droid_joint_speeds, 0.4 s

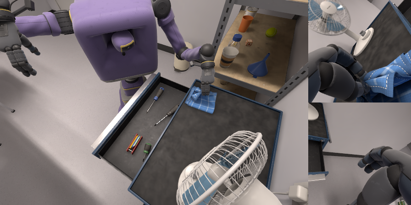R joints 122 59 -75 112 -92 98 -127, 438 -280 477, 0 0 -100, 100 0 0, 83, tips 17 -11 104, 26 92 107, 7 92 107. L joints 16 23 15 116 39 -75 -28, 515 367 181, 41 8 -91, -84 41 -34, 0, tips 17 -32 106, 26 -46 108, 7 -46 108. Torso joints 410. Camera 903 47 772, -55 8 -83, 22 97 -6

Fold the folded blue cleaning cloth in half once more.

[0.00, 0.00, 0.00, 0.00, 0.00, 0.00, 0.00, 0.00, 0.000, 0.000, 0.000, 0.000, 0.000, 0.000, 0.000, 0.000, 0.000, -0.06, -0.05, 0.06, 0.03, -0.05, -0.02, 0.01, 1.00, 0.000, 0.000, 0.000, 0.000, 0.000, 0.000, 0.000, 0.000, 0.000, 0.000]
